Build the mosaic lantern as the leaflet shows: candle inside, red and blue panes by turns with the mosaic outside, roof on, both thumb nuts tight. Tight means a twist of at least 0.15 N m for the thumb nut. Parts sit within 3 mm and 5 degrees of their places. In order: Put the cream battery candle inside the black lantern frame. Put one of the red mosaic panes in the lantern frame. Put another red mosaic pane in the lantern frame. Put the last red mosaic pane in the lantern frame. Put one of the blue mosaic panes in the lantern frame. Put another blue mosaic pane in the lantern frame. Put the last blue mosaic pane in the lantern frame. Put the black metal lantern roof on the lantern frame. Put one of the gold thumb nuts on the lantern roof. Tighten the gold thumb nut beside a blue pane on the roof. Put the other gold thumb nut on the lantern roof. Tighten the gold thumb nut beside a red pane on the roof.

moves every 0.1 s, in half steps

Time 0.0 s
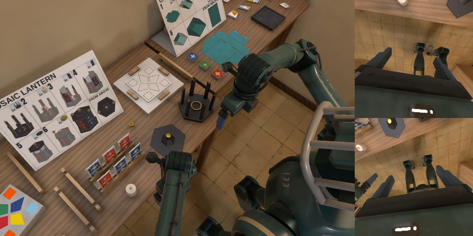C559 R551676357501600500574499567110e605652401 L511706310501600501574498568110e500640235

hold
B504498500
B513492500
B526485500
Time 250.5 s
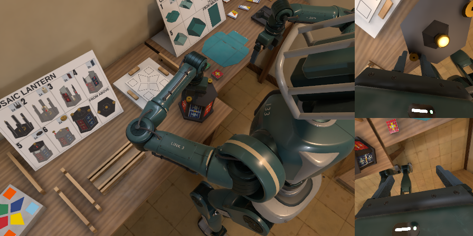C559 R598704450501600500575499567110e673659454 L526723404501600499599499486035e484681344

hold
hold
hold
L500500500500500500494
hold
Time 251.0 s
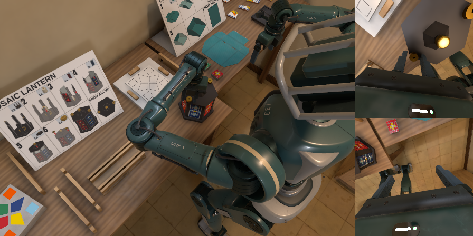C559 R598704450501600500575499567110e673659454 L526723404501600499599499487032e484681344

L500500498500500500494
L500500500500500500494
L500500500500500500494
L500500500500500500494
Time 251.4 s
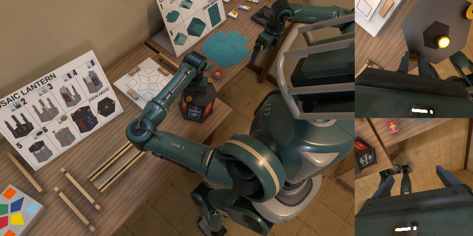C559 R598704450501600500575499567110e673659454 L526723404501600499599499487023e484681344

hold
L500500500500500500494
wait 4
L500500500500510500500
L500500500500540500500
L500500500500566500500
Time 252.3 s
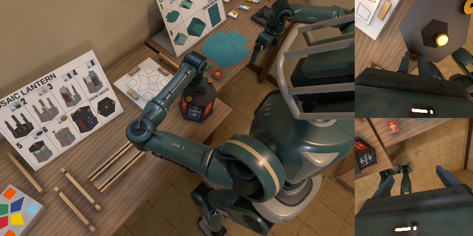C559 R598704450501600500575499567110e673659454 L526723404501600499596499474022e484681344

L500500500500576500500
L500500500500578500500
L500500500498578500500
L500500500498578500500
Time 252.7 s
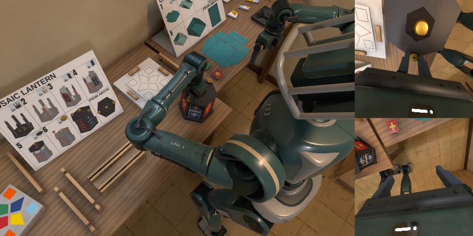C559 R598704450501600500575499567110e673659454 L525723403500600498565498424022e484680344

L500500500500578500500
L500500500500578500500
L500500500498578500500
L500500500498578500500
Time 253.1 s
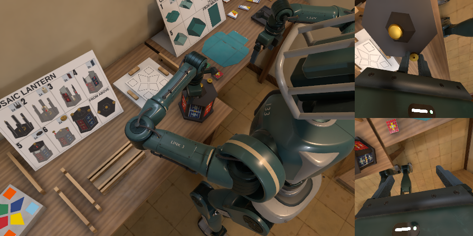C559 R598704450501600500575499567110e673659454 L524723403499600498511498401022e483678344

L500500500498576500500
L500500500498578500500
L500500500498578500500
L500500500500578500500
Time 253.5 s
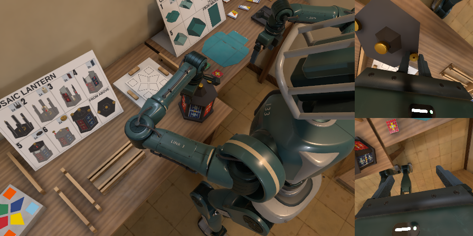C559 R598704450501600500575499567110e673659454 L522723404498600497453497412022e483677344

L500500500500578500500
L500500500498578500500
L500500500498576500500
L500500500500576500500
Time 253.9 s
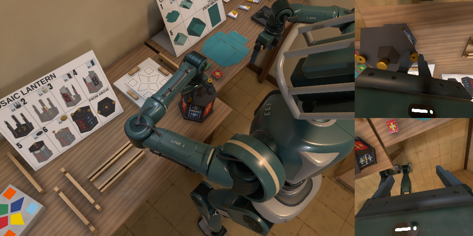C559 R598704450501600500575499567110e673659454 L522723405497600498412497453022e483676344

L500500500500578498500
L500500500498578500500
L500500500498568500500
L500500500500538500500
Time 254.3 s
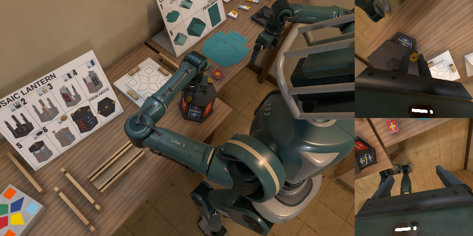C559 R598704450501600500575499567110e673659454 L522723406497600499400497508022e483675344

L500500500500512500500
hold
hold
L500500500500500500514
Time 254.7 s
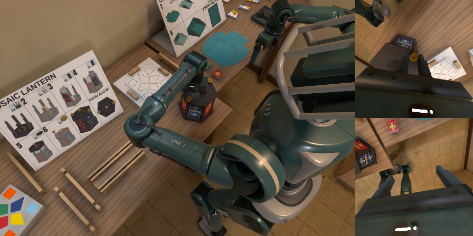C559 R598704450501600500575499567110e673659454 L522723406497600499401497513022e483675344

L500500500500500500513
hold
hold
hold
hold
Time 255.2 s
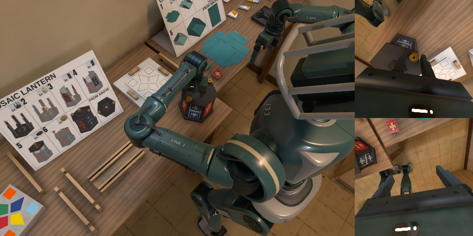C559 R598704450501600500575499567110e673659454 L522723406497600499401497513035e483675344

L500500500500486500500
L500500500500440500500
L500500500500400500500
L500500500502386500500
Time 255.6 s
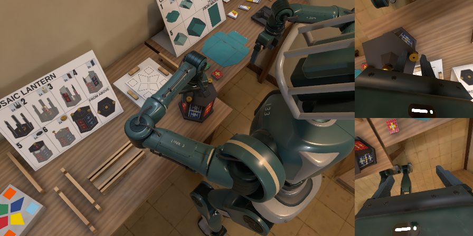C559 R598704450501600500575499567110e673659454 L521723405498600498408497461035e483677344

L500500500502384502500
L500500500500382502500
L502500500500384500500
L502502500502384500500
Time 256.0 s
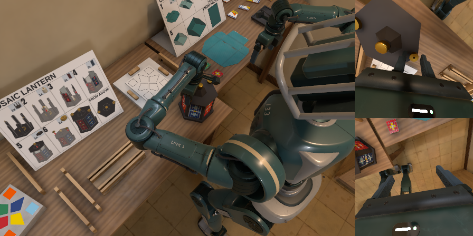C559 R598704450501600500575499567110e673659454 L523723403499600497472497404035e484680344

L500500500502384500500
L500500500500382500500
L500500500500382500500
L500500500502384502500
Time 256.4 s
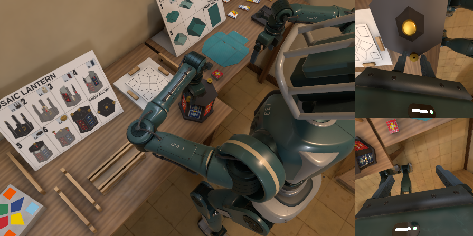C559 R598704450501600500575499567110e673659454 L525723403501600498558498419035e484683344

L500500500502384502500
L500500500500382500500
L500500500500396500500
L500500500500442500500
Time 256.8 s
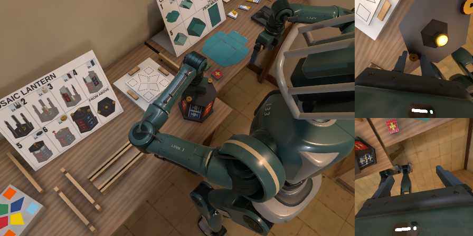C559 R598704450501600500575499567110e673659454 L527723404501600499599499484035e486687344

hold
hold
hold
hold
L500500500500500500494
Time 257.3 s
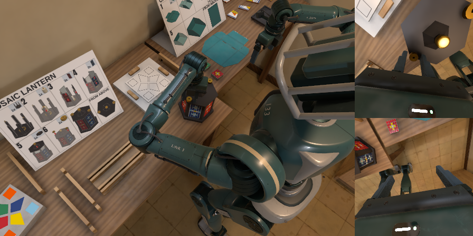C559 R598704450501600500575499567110e673659454 L527723404501600499599499487035e486687344

hold
hold
L500500500500500500494
hold
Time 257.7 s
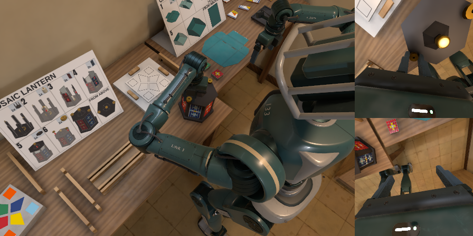C559 R598704450501600500575499567110e673659454 L526723404501600499599499487023e486687344

L500500500500500500494
hold
hold
L500500500500500500504
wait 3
L500500500500510500500
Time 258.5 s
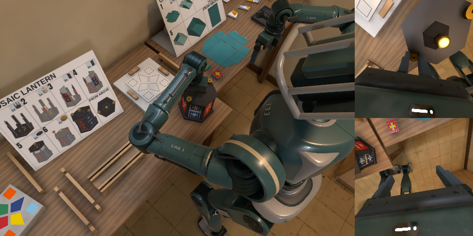C559 R598704450501600500575499567110e673659454 L526723404501600499599499486022e486687344

L500500500500540500500
L500500500500566500500
L500500500500576500500
L500500500498578500500
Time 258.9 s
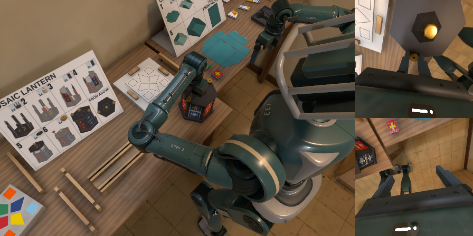C559 R598704450501600500575499567110e673659454 L526723403501600499585499447022e485685344

L500500500498578500500
L500500500500578500500
L500500500500578498500
L500500500498578500500
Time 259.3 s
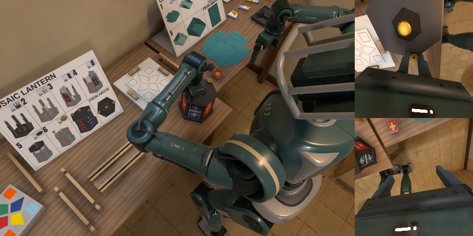C559 R598704450501600500575499567110e673659454 L524723403500600498533498405022e484683344

L500500500498578500500
L500500500500578500500
L500500500500576500500
L500500500498576500500
